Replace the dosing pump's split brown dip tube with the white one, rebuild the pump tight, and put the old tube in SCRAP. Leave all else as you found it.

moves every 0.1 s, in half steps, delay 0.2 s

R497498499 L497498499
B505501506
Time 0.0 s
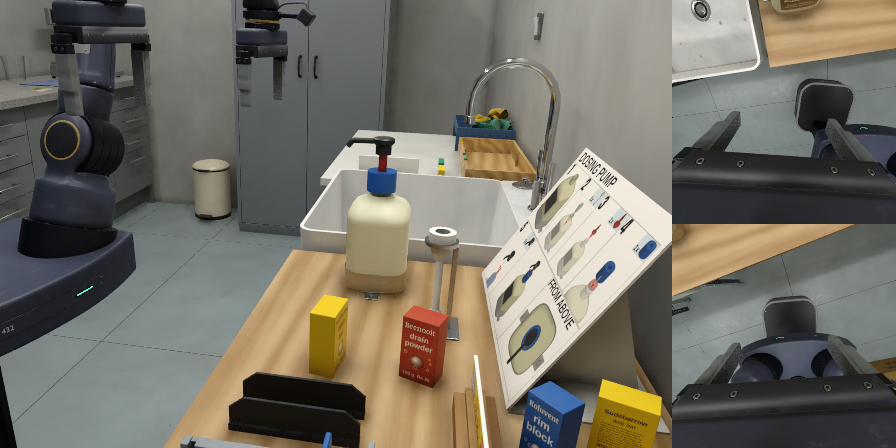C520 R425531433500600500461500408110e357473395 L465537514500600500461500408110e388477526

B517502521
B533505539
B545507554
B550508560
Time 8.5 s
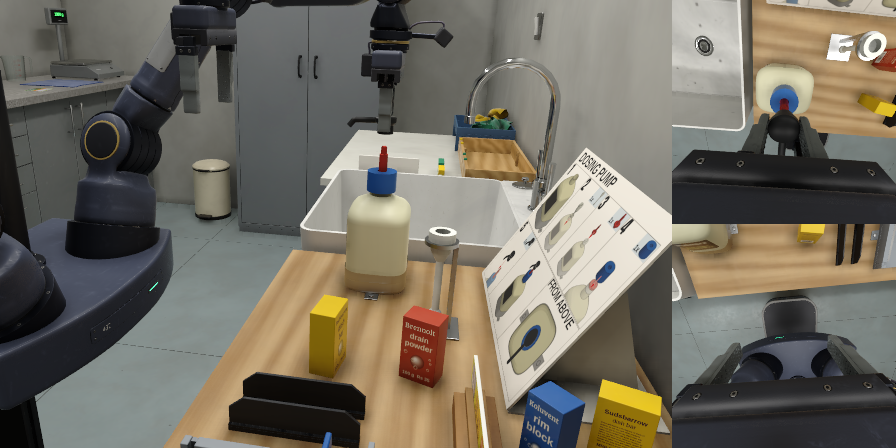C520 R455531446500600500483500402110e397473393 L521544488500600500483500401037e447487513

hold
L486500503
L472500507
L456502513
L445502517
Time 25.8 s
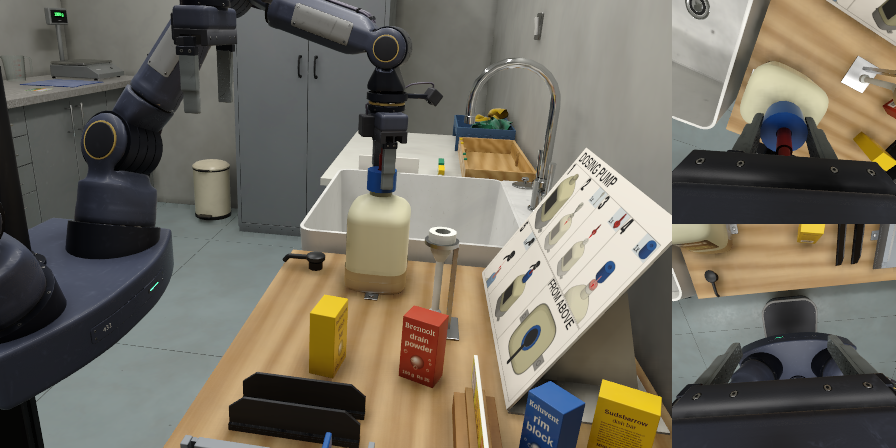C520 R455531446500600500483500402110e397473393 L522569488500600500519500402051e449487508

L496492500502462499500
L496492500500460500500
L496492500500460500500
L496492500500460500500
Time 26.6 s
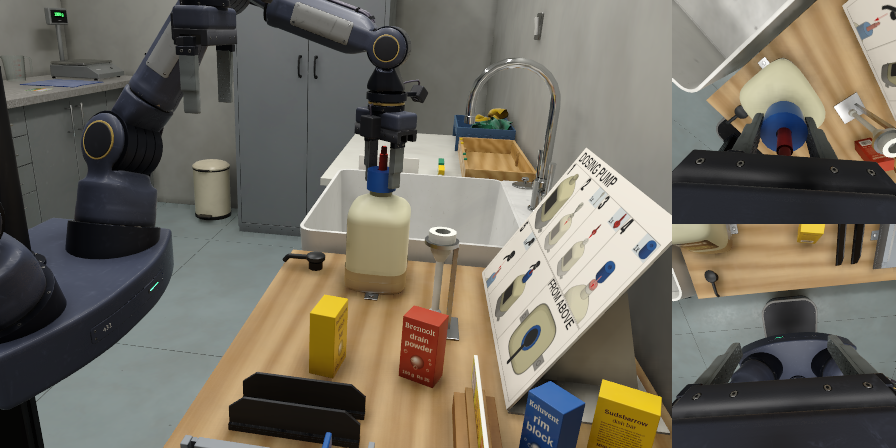C520 R455531446500600500483500402110e397473393 L522569488501600500564500423051e448486505

L495492498500460500500
L495492498500460500500
L495492498500460500500
L495492498500460500500
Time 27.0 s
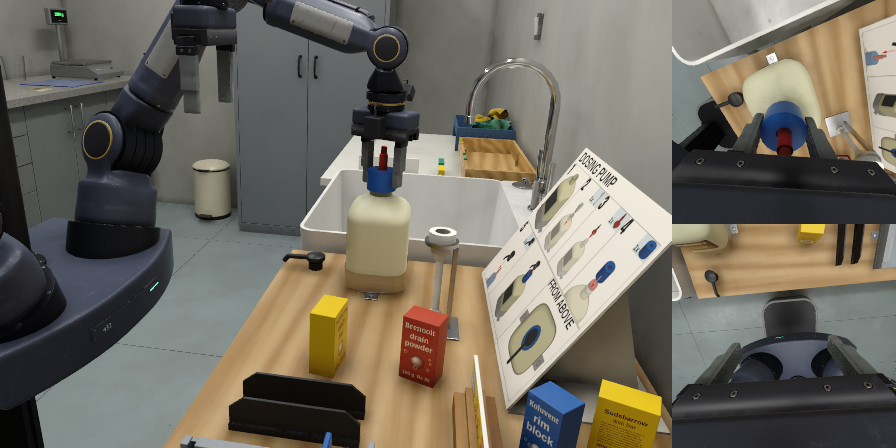C520 R455531446500600500483500402110e397473393 L522568488501600500583499445051e448486503

L495492498500460500500
L495492498500460500500
L495492498500460500500
L495492498500460500500
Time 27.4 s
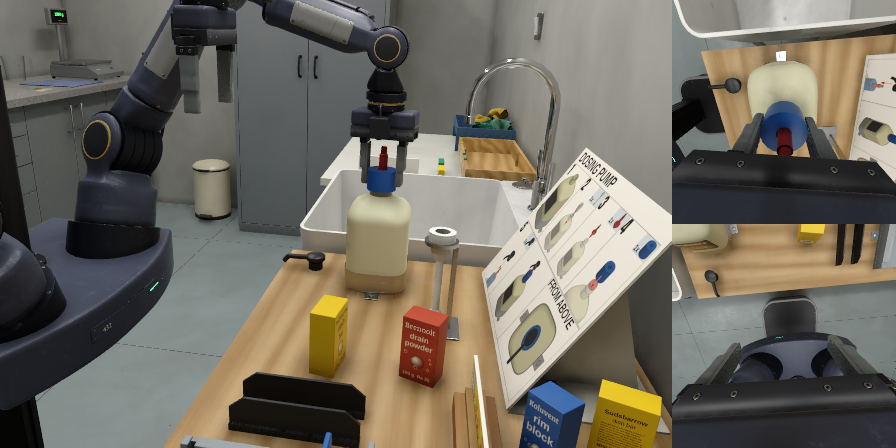C520 R455531446500600500483500402110e397473393 L522568488501600500596499470051e447485501

L495492498500460500500
L497492497500460500500
L497492497500460500500
L497492497500460500500
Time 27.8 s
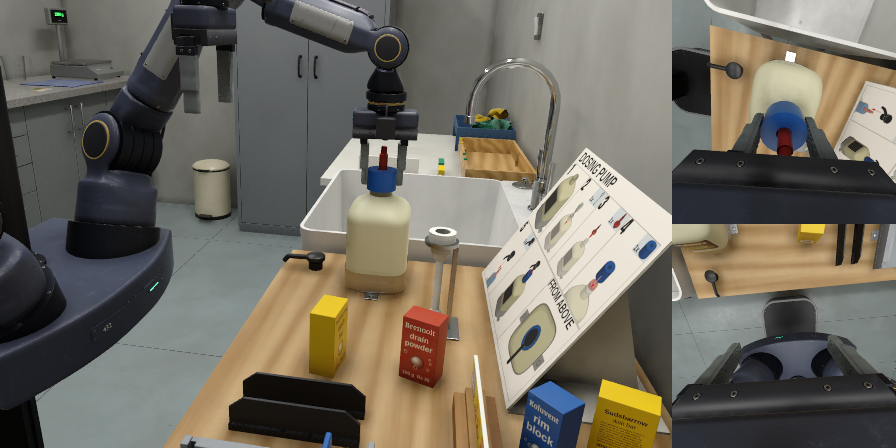C520 R455531446500600500483500402110e397473393 L521568488501600500600499499051e447485499

L497492497500460500500
L497492497500460500500
L497492497500462500500
L497492499500460500500
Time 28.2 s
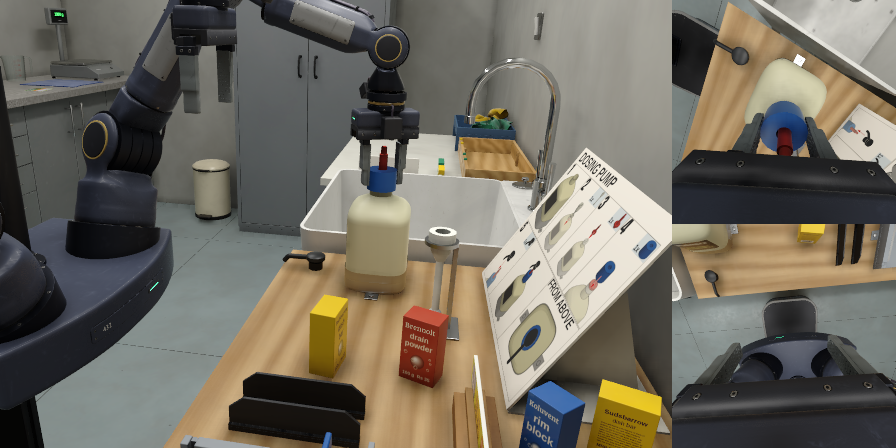C520 R455531446500600500483500402110e397473393 L521568488500600501596500527051e447485497

L497492499500460500500
L497492499500460500500
L497492499500460500500
L497492499500462500500
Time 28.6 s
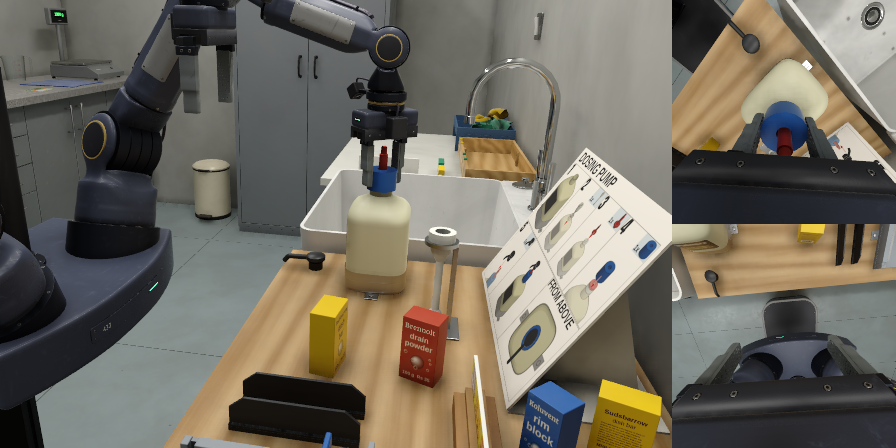C520 R455530446500600500483500402110e397473393 L521568488500600501584500554051e447485495

L497492499500460500500
L497492499500460500500
L497492499500460500500
L497492499500464500500e501502497
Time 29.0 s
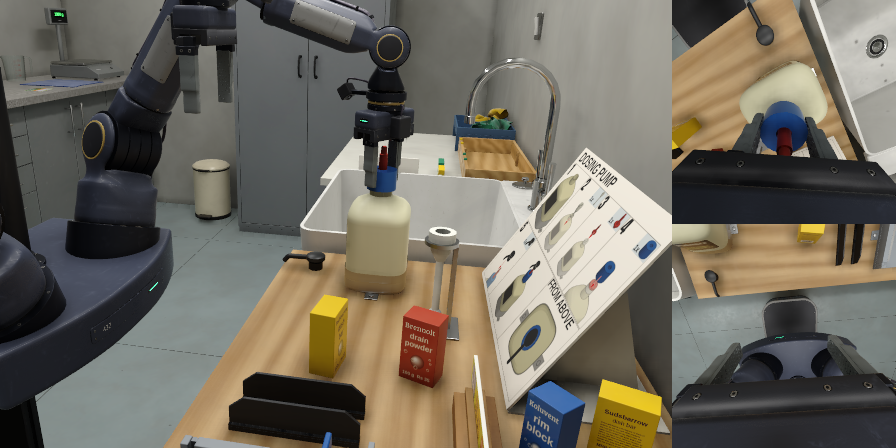C520 R455531446500600500483500402110e397473393 L521568488500600501566500575051e446485493

L497492499500476500500
hold
hold
L497494499
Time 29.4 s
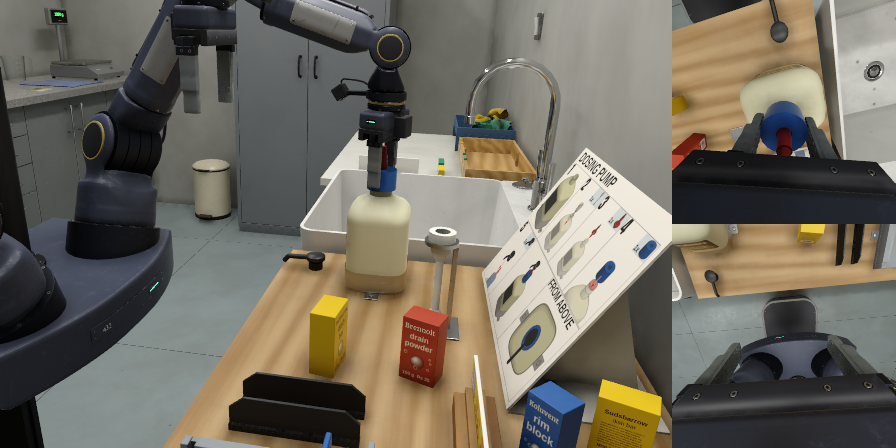C520 R455531446500600500483500402110e397473393 L521568488500600501548500587051e446485492

L497496499500500500517
hold
hold
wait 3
L498500501500506500500
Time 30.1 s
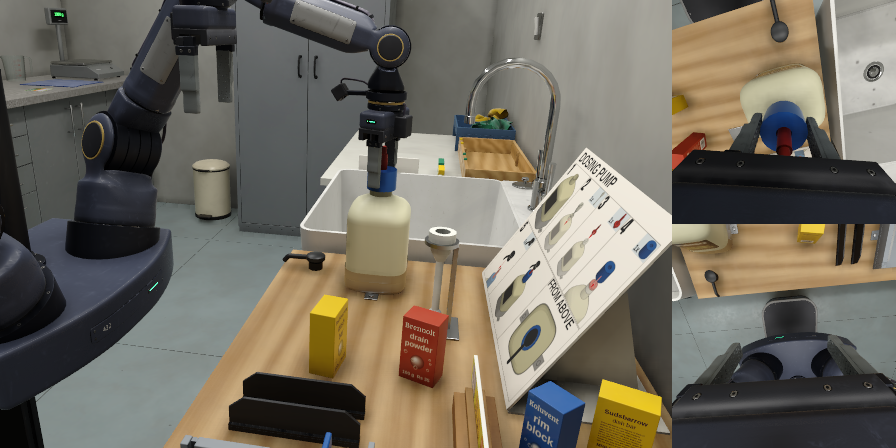C520 R455530446500600500483500402110e397473393 L521568488500600501548500587062e446485492

L498500501500540500500
L497498499500580500500
L497498499500600500500
L498498501500602500500
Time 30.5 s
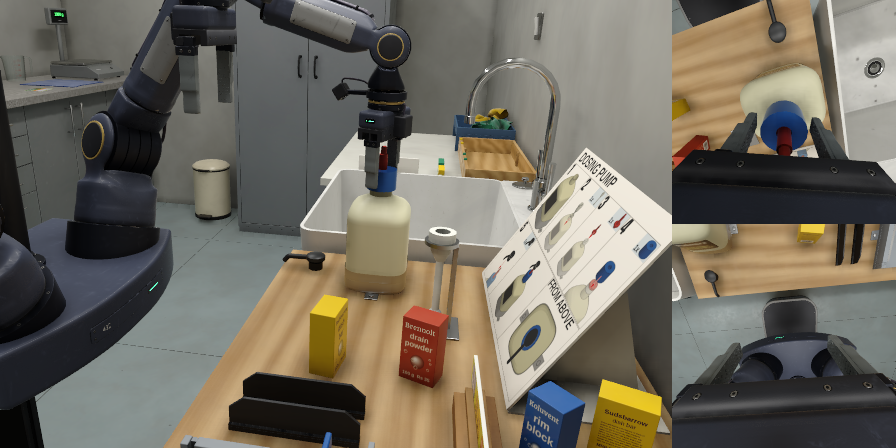C520 R455531446500600500483500402110e397473393 L521568488500600501557500582068e447485493

L498498501500602500500
L497498499500604500500
L497498499500606500500
L497498499500602500500
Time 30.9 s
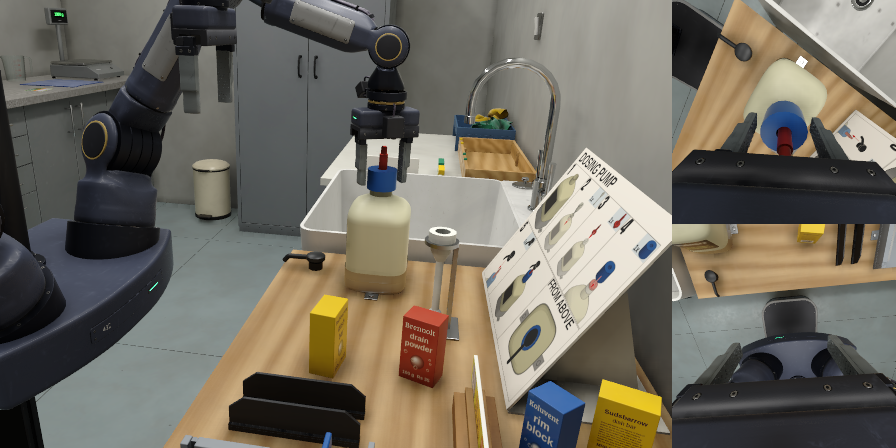C520 R455531446500600500483500402110e397473393 L521568488500600501597500524068e447485498

L497498499500604500500
L497498499500604500500
L498498501500604500500
L498498501501602502500
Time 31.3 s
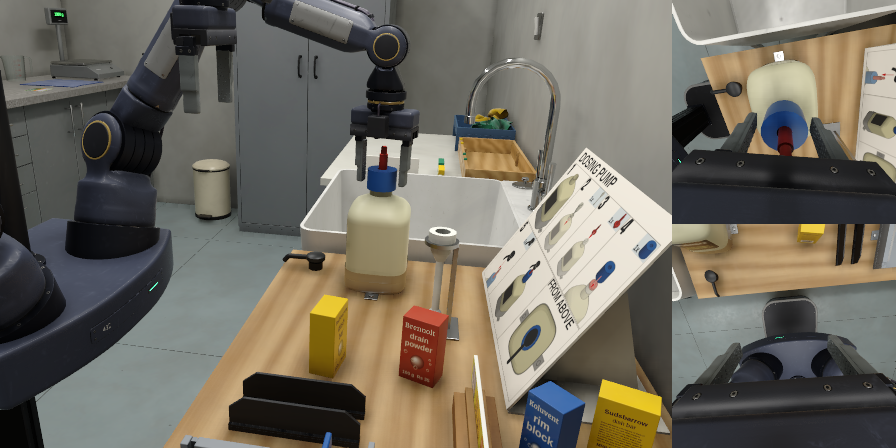C520 R455531446500600500483500402110e397473393 L521568488501600500587500451068e447486503

L497498499501604502500
L497498499500604500500
L497498499500604500500
L497498499500602500500
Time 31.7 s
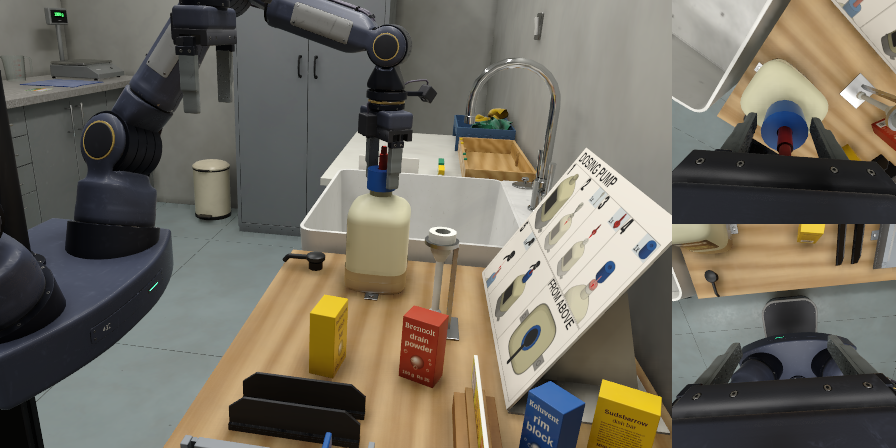C520 R455531446500600500483500402110e397473393 L521568488500600500531500405068e449487507

L497498499500602500500
L498498501500602500500
L498498501500602500500
L497500499500602500500
